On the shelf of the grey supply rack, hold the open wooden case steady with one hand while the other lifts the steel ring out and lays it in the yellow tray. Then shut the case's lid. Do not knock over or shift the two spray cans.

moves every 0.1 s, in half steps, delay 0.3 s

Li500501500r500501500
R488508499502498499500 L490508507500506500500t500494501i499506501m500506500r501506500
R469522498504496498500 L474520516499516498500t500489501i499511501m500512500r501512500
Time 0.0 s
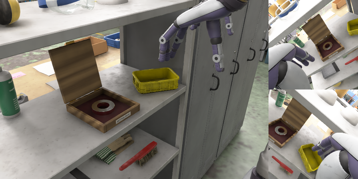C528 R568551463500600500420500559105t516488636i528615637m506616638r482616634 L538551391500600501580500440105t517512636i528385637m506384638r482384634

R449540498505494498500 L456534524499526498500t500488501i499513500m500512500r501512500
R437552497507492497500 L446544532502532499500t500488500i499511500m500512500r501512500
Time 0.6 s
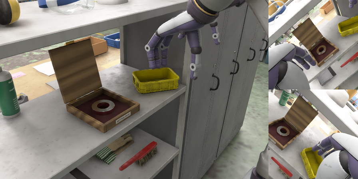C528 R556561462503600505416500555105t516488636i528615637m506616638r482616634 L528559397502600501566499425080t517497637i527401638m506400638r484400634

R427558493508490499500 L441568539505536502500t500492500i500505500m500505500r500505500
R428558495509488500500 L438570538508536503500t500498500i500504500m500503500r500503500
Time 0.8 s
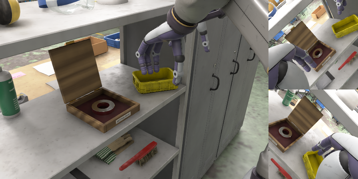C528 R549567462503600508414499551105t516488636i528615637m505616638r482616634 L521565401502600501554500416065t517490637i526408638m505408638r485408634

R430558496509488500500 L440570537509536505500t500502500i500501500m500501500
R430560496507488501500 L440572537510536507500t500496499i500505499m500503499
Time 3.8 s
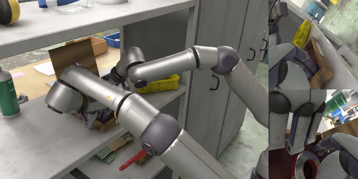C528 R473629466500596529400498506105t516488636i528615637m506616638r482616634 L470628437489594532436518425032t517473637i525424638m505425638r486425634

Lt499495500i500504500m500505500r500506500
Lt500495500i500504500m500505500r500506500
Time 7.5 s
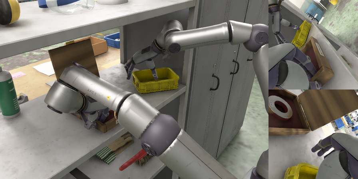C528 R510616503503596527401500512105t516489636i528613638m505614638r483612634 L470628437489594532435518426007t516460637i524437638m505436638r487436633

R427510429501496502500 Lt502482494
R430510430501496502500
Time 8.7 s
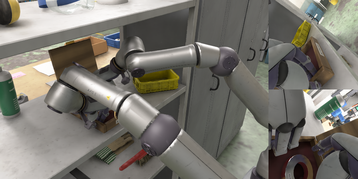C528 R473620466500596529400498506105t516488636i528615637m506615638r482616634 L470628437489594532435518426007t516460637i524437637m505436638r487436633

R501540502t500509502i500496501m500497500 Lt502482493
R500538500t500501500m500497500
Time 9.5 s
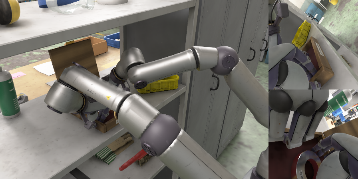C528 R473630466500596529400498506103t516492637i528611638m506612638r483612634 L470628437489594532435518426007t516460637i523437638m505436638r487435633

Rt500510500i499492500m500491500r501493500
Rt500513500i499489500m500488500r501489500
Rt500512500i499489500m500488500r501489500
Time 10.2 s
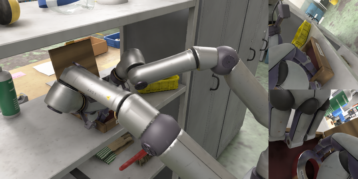C528 R473630466500596529400498506082t517503637i527600638m505602638r484600634 L470628437489594532435518426007t516460637i523437638m505436638r487435633

Rt503546494i499481500m500487499
Rt503547491i498475498m500484498
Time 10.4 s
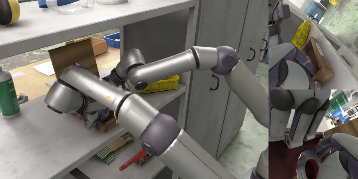C528 R472630466499596529400498506083t516501636i527598638m505602638r484593634 L470628437489594532435518426007t516460637i523437638m506436638r487435633

Ri498474498m500483498
Ri498474498
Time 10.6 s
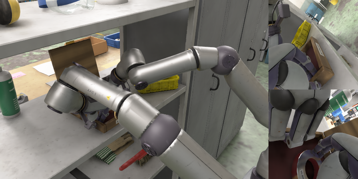C528 R473630466499596529400498506079t516505637i527599639m506603638r484595634 L470628437489594532435518426007t516460637i523437638m506436638r487435633

Rt504543491
Ri498473498
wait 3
R501482502
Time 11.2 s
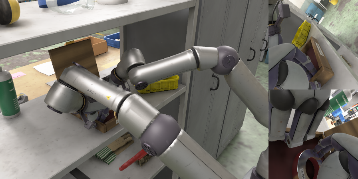C528 R473630466499596529400498506077t516508637i527600638m506603638r484596634 L470628437489594532435518426007t516460637i523437638m506436638r487435633

R507462506
R527452527501502502500
R550456548500502500500
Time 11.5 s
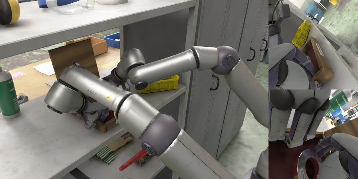C528 R473630466499596529400498506077t516508637i527600638m506603638r484596634 L470628437489594532435518426007t516460637i523437638m505436638r487435633

R562462562497502499500
R567468562497504499500
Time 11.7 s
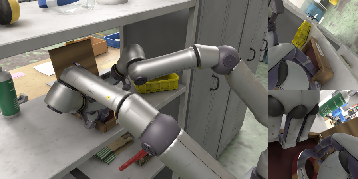C528 R474625467500596529400498506077t516508637i527600638m505603638r484596634 L470628437489594533435518426007t516460637i523437638m506436638r487435633

R569474568
R569476568500504500500
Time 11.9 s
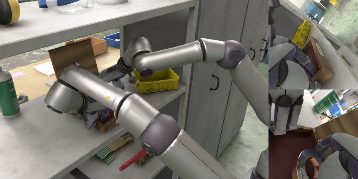C528 R480621474500596529400498507077t517508637i527600638m506603638r484596634 L470628437489594533435518426007t516460637i523437638m506436638r487435633

R570480570
R575484570499504498500
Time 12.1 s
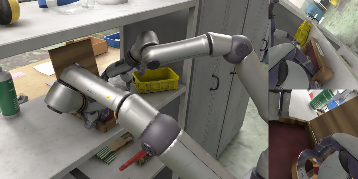C528 R488618481501596528400498508077t517508637i527600638m505603638r484596634 L470628437489594533435518426007t516460637i523437638m505436638r487435633

R576490567499506498500
R575492565502506499500
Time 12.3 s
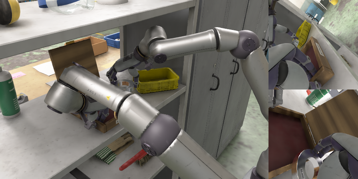C528 R495616489501596528400498509077t517508637i527600638m505603638r484596634 L470628437489594533435518426007t516460637i523437638m506436638r487435633

R573496566
R566498565500504500500
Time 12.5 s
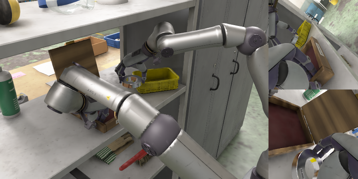C528 R502615495501596528401498510077t517508637i527600638m506603638r484596634 L470628437489594533435518426007t516460637i523437638m505436638r487435633

R561500558500506500500
R554500548502504499500 Lt503484494m500510495
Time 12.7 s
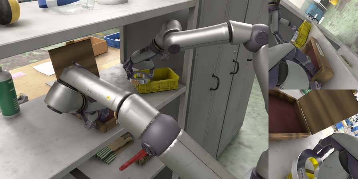C528 R510614502502596528401498513077t517508637i527600638m505603638r484596634 L470628437489594533435518426007t516460637i523437638m505436638r487435633

R540502537502502499500
R529502526
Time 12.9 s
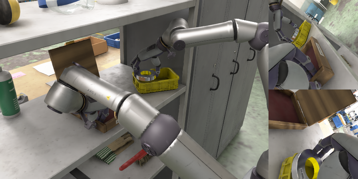C528 R519614511502596528401498514077t516508637i527600638m506603638r484596634 L470628437489594533435518426007t516460637i523437638m506436638r487435633

R515502515500502500500 Lt502482494
hold
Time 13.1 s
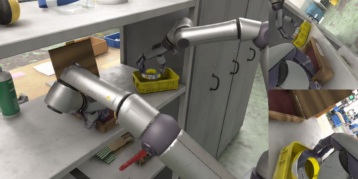C528 R525614516503596529401498515077t516508637i527600638m506603638r484596634 L470628437489594533435518426007t517460636i523437638m506436638r487436633

hold
R499498498502500499500
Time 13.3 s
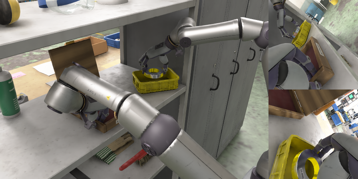C528 R527615519503596529401498516077t516508637i527600638m506603638r484596634 L470628437489594533435518426007t517460636i523437638m505436638r487436633

hold
hold
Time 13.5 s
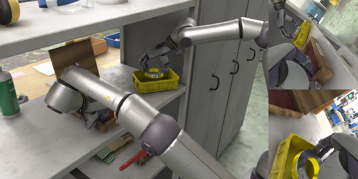C528 R527615519503596529401498516077t517508637i527600638m505603638r484596634 L470628437489594532435518426007t516460637i523437638m505436638r487436633

R501516502
R499534503
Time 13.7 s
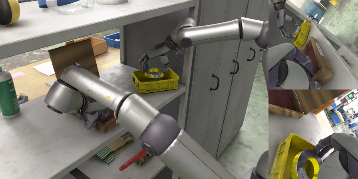C528 R527615519503596529401498516077t517508637i527600638m506603638r484596634 L470628437489594532435518426007t516460637i523437638m505436638r487436633

R499546503
R501548502
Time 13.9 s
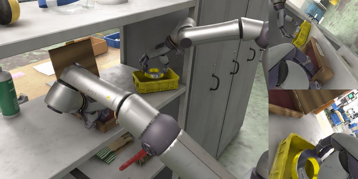C528 R527615519503596529401498516077t517508637i527600638m506603638r484596634 L470628437489594532435518426007t516460637i523437638m506436638r487436633

R501544502
R501534502 Lt503483494r500501500
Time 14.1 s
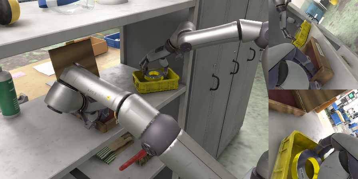C528 R527620519503596529401498516077t517508637i527600638m506603638r484596634 L470628437489594532435518426007t516460637i523437638m506436638r487436633

R500526500
R500518500
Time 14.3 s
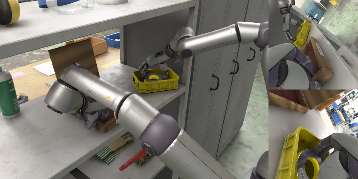C528 R528626519503596529401498516077t517508637i527600638m506603638r484596634 L470628437489594532435518426007t516460637i523437638m506436638r487436633

R500508500
hold
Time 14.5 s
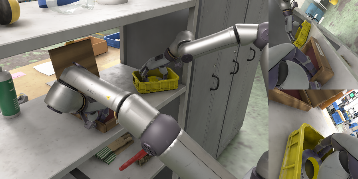C528 R527628520503596529401498516077t517508637i527600638m505603638r484596634 L470628437489594532435518426007t517460637i523437638m505436638r487435633

hold
R500502500t501522498i499486500m500491499
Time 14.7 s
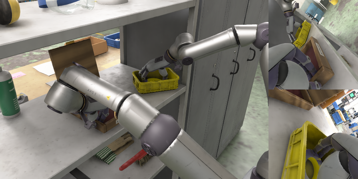C528 R527631520503596529401498516077t517508637i527600638m505603638r484596634 L470628437489594532435518426007t517460637i523437638m506436638r487435633

Rt500499500i500499500m500499500
Ri500501500m500501500r500501500
Rt500499500i500501500m500501500r500502500
Rt500499500i500502500m500502500r500503500
Rt500498500i500502500m500503500r500504500
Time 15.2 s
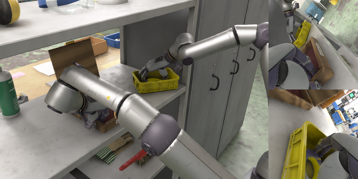C528 R527631520503596529401498516079t516507637i527601638m506604638r484596634 L470628437489594532435518426007t517460637i523437638m505436638r487435633

Rt501490500i501506501m500509500r499509500
Rt501486499i501510500m500509500
R500502500t501490500i501510499m500505500
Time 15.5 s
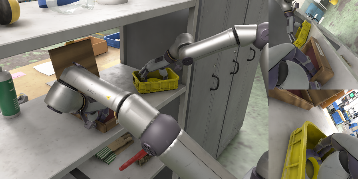C528 R527631520503596529401498516083t516505637i527603638m506606638r484598634 L470628437489594532435518426007t517460637i523437638m506436638r487435633

Rt500499500i501507498m500499500
Rm500496500
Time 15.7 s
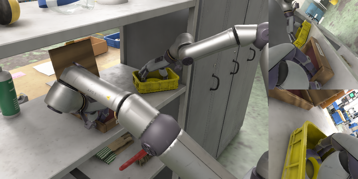C528 R527631520503596529401498516093t516499637i528607639m506611638r484604634 L470628437489594532435518426007t517460637i523437638m506436638r487435633

Ri500499500m500499500
Rt500502500i500495501m500496500
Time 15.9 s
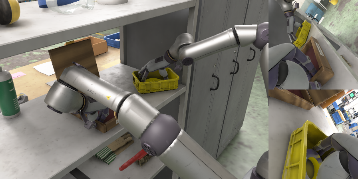C528 R527631520503596529401498516105t517492636i528614638m506614638r483606634 L470628437489594532435518426007t517460637i523437638m506436638r487435633

Ri499493501m500496500
Ri499494500
Rt500511501i500494501
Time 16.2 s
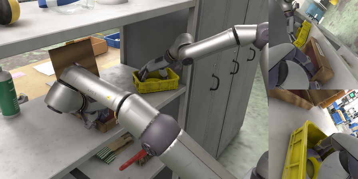C528 R527631520503596529401498516101t517495637i528614637m506612638r483606634 L470628437489594532435518426007t517460637i523437638m505436638r487435633

R500492500t500525501i499487502m500494500
R500478500t501527501i499486502m500492500
